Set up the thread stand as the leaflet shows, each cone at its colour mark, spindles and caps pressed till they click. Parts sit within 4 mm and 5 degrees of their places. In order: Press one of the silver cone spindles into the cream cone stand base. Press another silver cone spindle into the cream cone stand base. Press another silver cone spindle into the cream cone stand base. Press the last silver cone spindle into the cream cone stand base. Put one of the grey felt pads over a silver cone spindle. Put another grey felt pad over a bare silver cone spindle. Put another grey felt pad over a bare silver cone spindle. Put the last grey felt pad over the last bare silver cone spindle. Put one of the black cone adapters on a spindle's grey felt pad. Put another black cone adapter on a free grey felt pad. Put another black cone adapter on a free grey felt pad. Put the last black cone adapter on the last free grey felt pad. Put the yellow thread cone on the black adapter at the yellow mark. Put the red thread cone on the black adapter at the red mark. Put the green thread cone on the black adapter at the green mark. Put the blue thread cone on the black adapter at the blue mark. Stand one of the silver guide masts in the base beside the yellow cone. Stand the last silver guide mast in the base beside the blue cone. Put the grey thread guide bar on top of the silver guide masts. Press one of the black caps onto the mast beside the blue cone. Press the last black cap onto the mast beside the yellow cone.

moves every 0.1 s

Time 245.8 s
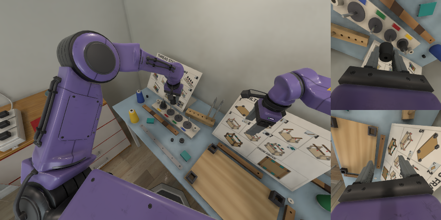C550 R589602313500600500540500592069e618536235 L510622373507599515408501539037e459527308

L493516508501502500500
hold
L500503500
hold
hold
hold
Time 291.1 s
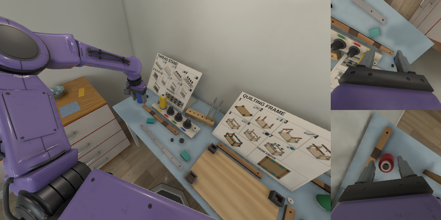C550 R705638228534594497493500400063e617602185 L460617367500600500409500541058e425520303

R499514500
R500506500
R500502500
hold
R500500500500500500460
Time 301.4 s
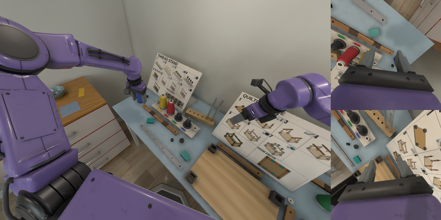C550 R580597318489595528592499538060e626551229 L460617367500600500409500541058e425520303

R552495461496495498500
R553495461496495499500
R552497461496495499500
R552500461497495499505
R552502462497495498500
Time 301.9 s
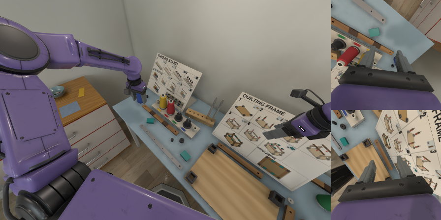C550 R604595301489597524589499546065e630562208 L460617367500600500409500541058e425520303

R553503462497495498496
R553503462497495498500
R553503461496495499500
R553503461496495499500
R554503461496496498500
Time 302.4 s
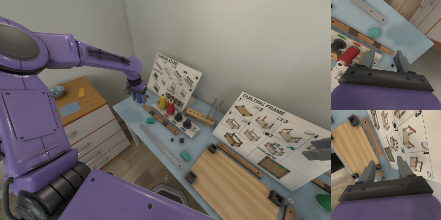C550 R626596285489597520585499552061e628574195 L460617367500600500409500541058e425520303

R554503462497496498500
R553503462497496498500
R552506462497496499505
R550512463497496499500
R546523466498497499497
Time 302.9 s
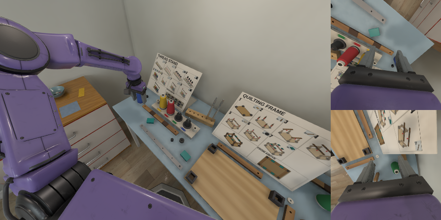C550 R650597268489598516582500558066e626580189 L460617367500600500409500541058e425520303

R541534469
R538542471
R537545473499500499500e494508489
R533545476
R528542479
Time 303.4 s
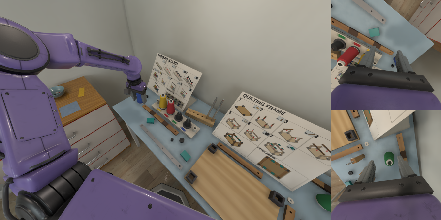C550 R669616254489598514580500560063e623584184 L460617367500600500409500541058e425520303

R518532486
R510522492
R503511498
hold
hold
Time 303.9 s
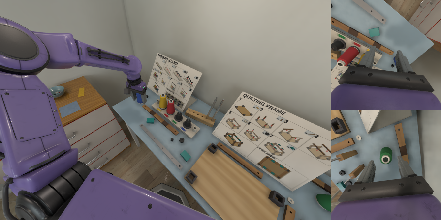C550 R674625250490598514580500560063e622585183 L460616367500600500409500541058e425520303

hold
hold
R500505500
R499512501
R498522501
R498529502
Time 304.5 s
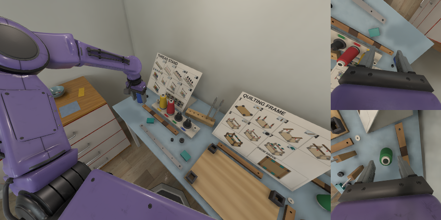C550 R674629250490599514580500559063e622586183 L460616367500600500409500541058e425520303

R499532501
R500530501
R500522500
R500514500
hold
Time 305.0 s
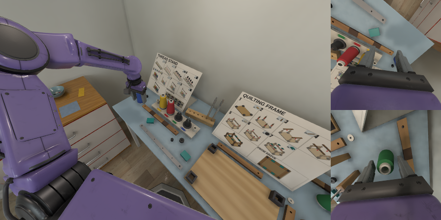C550 R673641251490599514580500560063e621589182 L460616367500600500409500541058e425520303

hold
hold
R500500500500500500460
R500500500500500500460
R500500500500500500460
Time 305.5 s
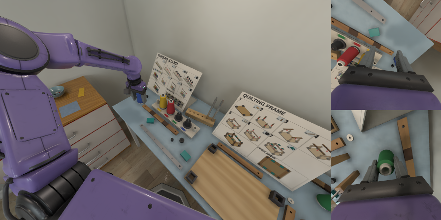C550 R674642251490598514580500560043e621589182 L460616367500600500409500541058e425520303

R500500500500500500490
R499499500500500500490
R499492500500500500490
R497483502
R491469506
R485457511
R479449515
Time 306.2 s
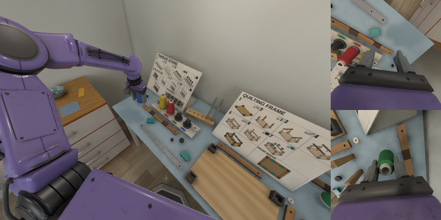C550 R671632252490598514580500559043e621588182 L460616367500600500409500541058e425520303

R476446518
R474446519
R474446519
R473447519
R471450520
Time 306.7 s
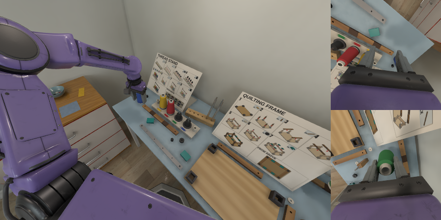C550 R660608261490599514580500559043e624582185 L460616367500600500409500541058e425520303

R466462524500499500500
R461474528500497500500
R455487533500496501500
R452494535500496501500
R450498536500496501500
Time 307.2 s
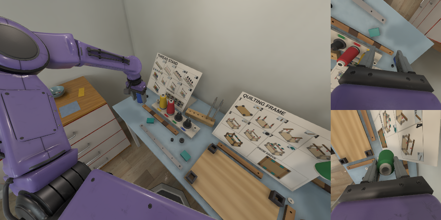C550 R642596274489599513578500563043e627576192 L460616367500600500409500541058e425520303

R449499536501495500500
R448500536501495500500
R448500537501495500500
R449499537501495501500
R449499537501496501500
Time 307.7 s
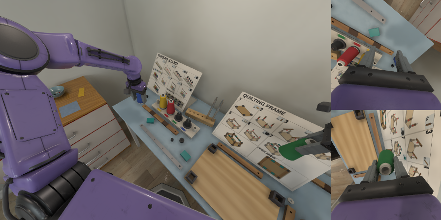C550 R618596290489599512573500568043e630566204 L460616367500600500409500541058e425520303

R449500537501496501500
R449500537501495501500
R449501537501495501500
R449502537501495501500
R449503536501495500500
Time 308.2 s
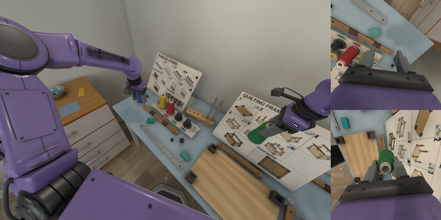C550 R597596305488599511568500573042e628555222 L460616367500600500409500541058e425520303

R449504537501494500500
R449504537501494500500
R449505537501494501500
R449504537501494501500
R450504537501494501500
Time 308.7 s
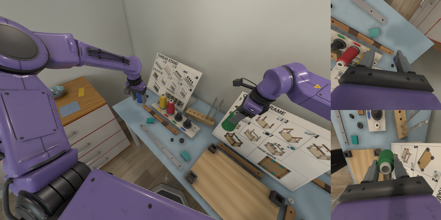C550 R572599324487599510561500579042e620548245 L460616367500600500409500541058e425520302

R449504537501495501500
R449505537501495500500
R449507537
R450508537501498500500
R450510537
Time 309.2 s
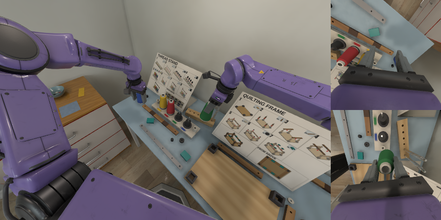C550 R551601338486599509556500583042e604547266 L460616367500600500409500541058e425520302

R450510537
R450511537
R451511536
R456513533
R463514527
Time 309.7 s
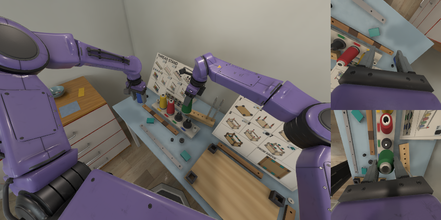C550 R526607356486599508555501583042e580551281 L460616367500600500409500541058e426520302

R477514518
R489511510
R498507504
hold
hold
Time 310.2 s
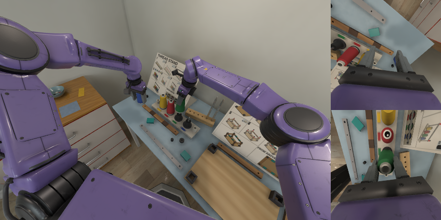C550 R520612361486599509555500583042e572555285 L460616367500600500409500541058e425520302

hold
hold
hold
hold
R500505499
R500512499
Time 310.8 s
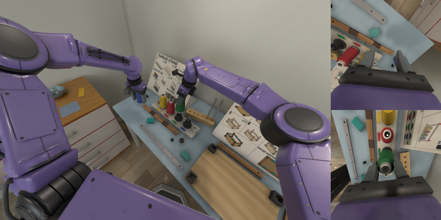C550 R520612361486599509555500583042e573555285 L460616367500600500409500541058e425520302

R500523499
R501532499
R501538499
R501539499
R500533500
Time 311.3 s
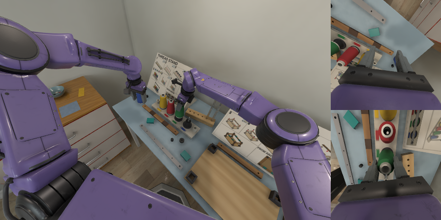C550 R520626361486599509555500583042e574562286 L460616367500600500409500541058e425520302

R499525500
R500515500
R500509499500500500516
hold
R500503500
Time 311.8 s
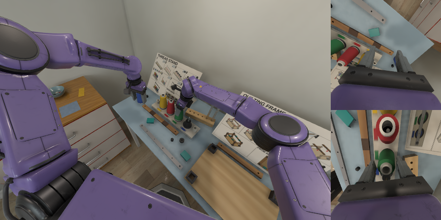C550 R520634361486599509555500583058e574566286 L460616367500600500409500541058e425520303

hold
R500499500
R500491500
R501481499
R502469496
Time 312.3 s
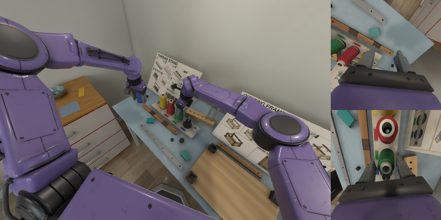C550 R520631361486599510555500583058e574565286 L460616367500600500409500541058e425520302

R503462489
R506467474499500499500
R510479458498500498500
R513490446497500497500
R515495440497500496500
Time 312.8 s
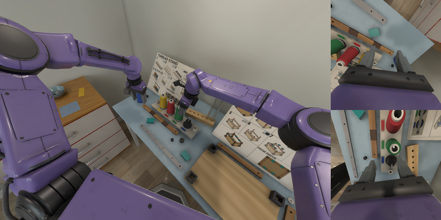C550 R523619350487599509555500583058e586555280 L460617367500600500409500541058e426520303

R516497438497500496500
R516498437497500496500
R516498437496500496500
R516498437496500496500e530493475
R516498437496500497500
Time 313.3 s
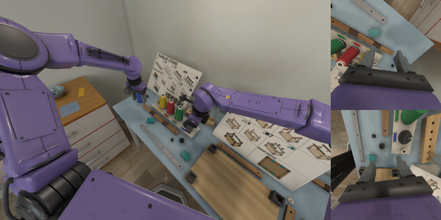C550 R531618320494600505555499583058e602549269 L460617367500600500409500541058e425520303

R516497438497500497500
R515498438496500496500
R515498440496500496500
R512499450497500497500
R509499464498500498500
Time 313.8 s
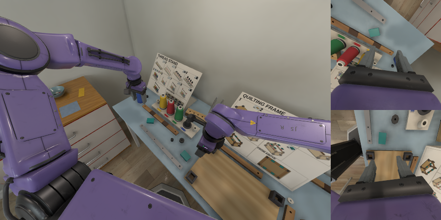C550 R538617293499600502555499583058e613547256 L460617367500600500409500541058e425520303

R505499480
R502500492498500499500
hold
hold
hold
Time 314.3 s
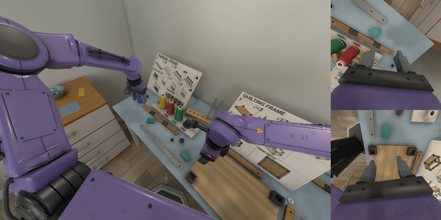C550 R539617288500600500555500583058e614547254 L460617367500600500409500541058e425520303

R500499499
R500495499e500495500 L500494500e500495500
R500487500e500487500 L500486500e500486500
R500478500e500479500 L500478500e500478499
R500473500e500475499 L500474499e500475499
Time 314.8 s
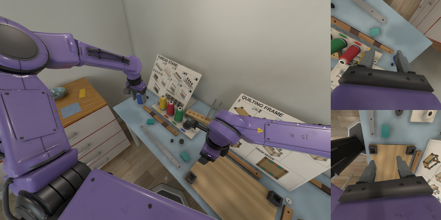C550 R539616288500600500555500583058e614547254 L460616367500600500409500541058e425520302

R500474499e500475499 L500474499e500475499
R500480500e500478501 L500479500e500478501
R500489500 L500488500e500486501
hold
L500500500
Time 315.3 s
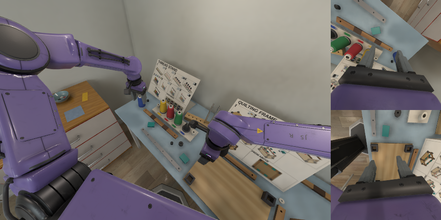C550 R539617288500600500555500583058e614547254 L460617367500600500409500541058e425520303

hold
hold
L498503508501501499500
L495507518502502499505
L491514533504504498500
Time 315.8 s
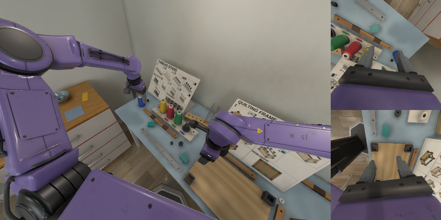C550 R539617288500600500555500583058e614547254 L459618371501600501409500542063e425522304

L489519544505505497500
L487522551506506497500
L486523553506506497500
L486523554507506497500
L486523553507506497500
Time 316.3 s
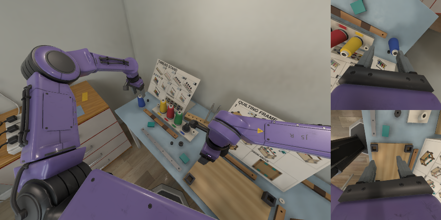C550 R539617288500600500555500583058e614547254 L453628394506599509414501550063e425536316

L487523547506506497500
L489523539505505498500
L493519526504503498500
L497515513
hold
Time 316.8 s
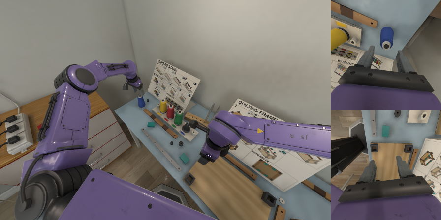C550 R539617288500600500555500583058e614547254 L449637407510599514417501555063e428552323

L500503500
hold
hold
hold
L501505501
L501511501
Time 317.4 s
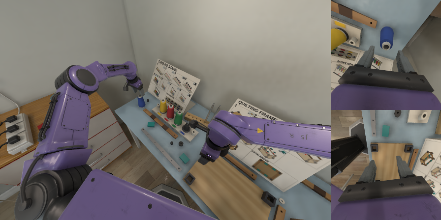C550 R539617288500600500555500583058e614547254 L449638408510598514417500555063e428553323

L501522501
L500529500
L500532500
L500530500
L500522500501500500500
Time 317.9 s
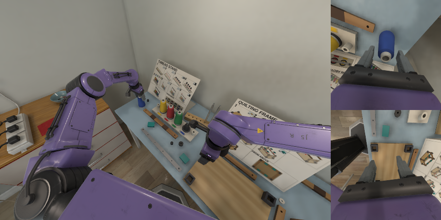C550 R539617288500600500555500583058e614547254 L450651408510599514417501555063e430560325

L501514500
L501506500
L500502500
hold
L499500500500500500460
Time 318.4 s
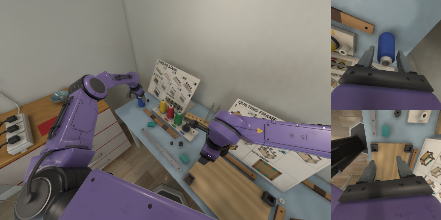C550 R539617288500600500555500583058e614547254 L450654408510598515417500555063e430562326

L500500500500500500460
L500500500500500500460
L500500500500500500490
L500499500500500500490
L502493499500500500490
L504486496
L513475488
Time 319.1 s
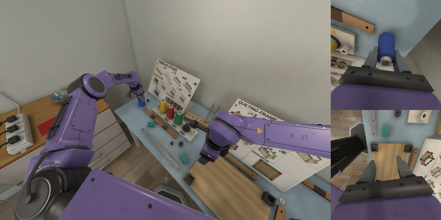C550 R539617288500600500555500583058e614547254 L450652407510598515417500555044e430561325

L522468479e494462489
L530463471
L535463466
L537465464
L539467464
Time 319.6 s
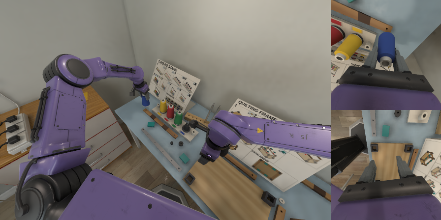C550 R539617288500600500555500583058e614547254 L463637395510598516417500555044e430541319

L540469464
L542470463
L542472462
L543473462e516473481
L543474463
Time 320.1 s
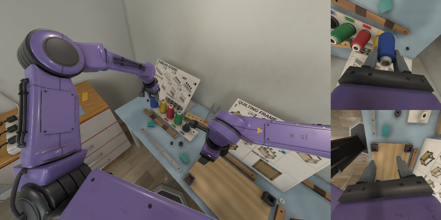C550 R539617288500600500555500583058e614547254 L482624379510598515417500555044e437526310

L544474463
L545475465
L547476466
L548477467
L549480468
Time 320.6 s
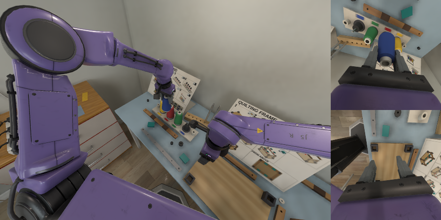C550 R539617288500600500555500583058e614547254 L500613364510598515417500555044e447517301

L549487471
L549496474e529501493
L548511478
L547524482
L542532486
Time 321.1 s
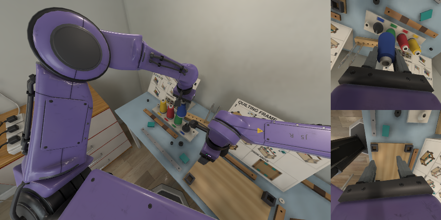C550 R539617288500600500555500583058e614547254 L523612352509598515417500555044e462518298

L535532489
L523525493
L511517496
L502509499
hold
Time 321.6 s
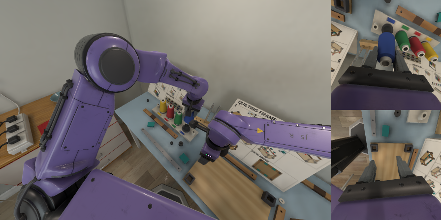C550 R539617288500600500555500583058e614547254 L535624348510598515417500555044e472524299

hold
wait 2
L500499500
hold
hold
L500505500
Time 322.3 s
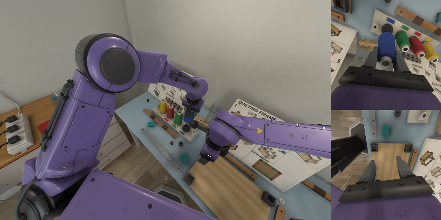C550 R539617288500600500555500583058e614547254 L535624348510598515417500555044e472524299

L500512500
L500523500
L500532500
L500538500
L500539500
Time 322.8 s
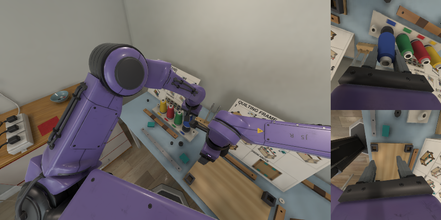C550 R539617288500600500555500583058e614547254 L535635348510598514417500555044e476529302

L500533500
L500525500
L500515500
L500509500500500500514
L500504499
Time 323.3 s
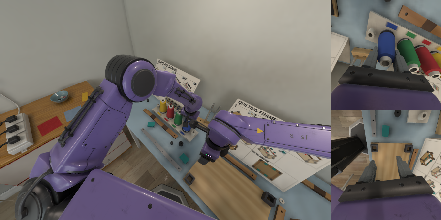C550 R539617288500600500555500583058e614547254 L535646349510598515417500555044e479535304

hold
hold
L500498500
L500491500
L500482500
